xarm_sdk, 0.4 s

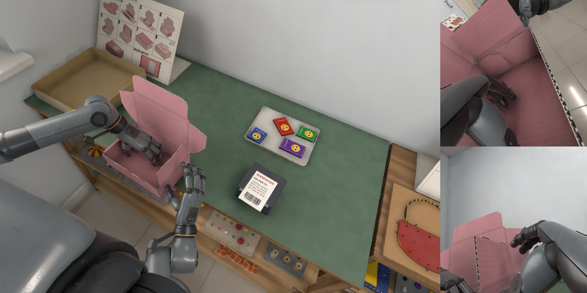R 395 -53 97, 66 73 -16, 59 -38 72, 79, tips 17 0 124, 28 95 125, 6 96 125, -17 96 121. L 451 122 18, 1 -1 -100, -16 99 -1, 84, tips 17 4 123, 28 -96 125, 6 -95 124, -17 -97 121. Base. Camera 90 -268 773, 56 18 -81, 39 -92 7
right.set_servo_cartesian([394.6, -52.9, 97.4, 102.5, -42.8, 129.2])
right.set_gripper_position(698)
right.move_thumb(17.2, 0.2, 124.1)
right.move_index(28.0, 95.2, 124.8)
right.move_middle(5.6, 95.7, 124.7)
right.move_ring(-17.0, 95.9, 120.8)
left.set_servo_cartesian([451.2, 122.5, 17.5, -179.1, 0.3, -170.9])
left.set_gripper_position(741)
left.move_thumb(17.0, 4.4, 123.2)
left.move_index(28.1, -96.3, 125.3)
left.move_middle(5.6, -95.3, 123.8)
left.move_ring(-17.1, -96.6, 121.1)
base.move(0.0, 0.0, 0.0)

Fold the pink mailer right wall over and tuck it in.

right.set_servo_cartesian([391.7, -40.5, 93.7, 114.7, -33.5, 131.5])
right.set_gripper_position(444)
right.move_thumb(17.2, 21.8, 123.9)
right.move_index(26.6, 81.3, 125.5)
right.move_middle(5.6, 87.4, 124.7)
right.move_ring(-17.0, 93.5, 120.8)
left.set_servo_cartesian([450.4, 124.7, 7.5, -179.4, -0.4, -170.9])
left.set_gripper_position(728)
left.move_thumb(17.0, 2.4, 123.6)
left.move_index(28.0, -95.4, 125.4)
left.move_middle(5.6, -96.0, 124.9)
left.move_ring(-16.6, -96.9, 121.0)
